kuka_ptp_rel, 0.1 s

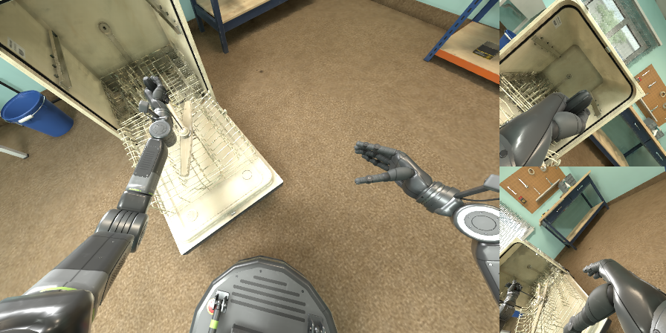R joints 24 44 -4 113 92 -36 37, 561 -191 375, 10 97 -24, 98 -14 -15, 96, tips 15 -12 123, 21 106 124, 4 106 125, -13 107 122, -28 104 102. L joints 54 30 -10 69 108 22 11, 799 464 405, 97 -23 6, -22 -97 -8, 0, tips 37 -76 93, 20 -40 67, 3 -38 66, -9 -36 54, -28 -33 56. Torso joints 6. Camera 328 18 801, 39 17 -91, 18 -98 -11

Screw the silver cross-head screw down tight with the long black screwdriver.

R: PTP_REL {A1 -0.03, A2 -0.07, A3 -0.05, A4 -0.13, A5 0.06, A6 -0.01, A7 -0.16}
L: PTP_REL {A1 2.14, A2 -3.14, A3 0.51, A4 -2.42, A5 -1.76, A6 7.22, A7 -2.15}
